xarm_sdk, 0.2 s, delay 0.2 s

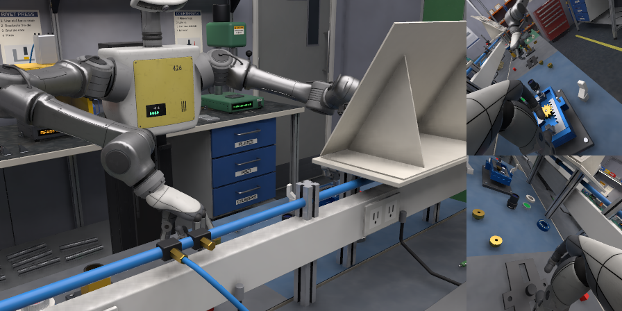R 701 -302 53, 0 0 -100, 70 72 0, 20, tips 16 26 122, 17 76 123, 7 47 80, -11 43 71. L 672 199 91, -2 -1 -100, -7 100 -1, 11, tips 17 -32 121, 18 -72 123, 7 -47 73, -11 -44 65. Camera 1452 -762 501, -76 59 -27, 62 79 -2
right.set_servo_cartesian([700.9, -302.2, 52.5, 179.9, -0.2, 135.7])
right.set_gripper_position(163)
right.move_thumb(15.6, 25.7, 122.1)
right.move_index(17.2, 76.1, 123.2)
right.move_middle(6.9, 47.5, 79.9)
right.move_ring(-11.0, 43.4, 71.2)
left.set_servo_cartesian([672.1, 199.4, 90.6, -179.3, -1.0, -176.0])
left.set_gripper_position(92)
left.move_thumb(16.7, -31.9, 121.4)
left.move_index(17.8, -71.5, 122.9)
left.move_middle(7.2, -47.1, 72.5)
left.move_ring(-10.8, -44.5, 64.6)

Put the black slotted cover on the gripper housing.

right.set_servo_cartesian([700.6, -301.9, 52.9, 179.7, 0.0, 135.7])
right.set_gripper_position(161)
right.move_thumb(15.3, 25.2, 122.1)
right.move_middle(6.9, 47.5, 80.0)
right.move_ring(-11.0, 43.4, 71.3)
left.set_servo_cartesian([627.9, 255.6, 140.5, -179.5, -0.7, -159.2])
left.set_gripper_position(98)
left.move_thumb(16.5, -30.5, 122.3)
left.move_index(17.5, -71.3, 123.5)
left.move_middle(6.2, -47.4, 80.0)
left.move_ring(-10.8, -43.1, 70.4)
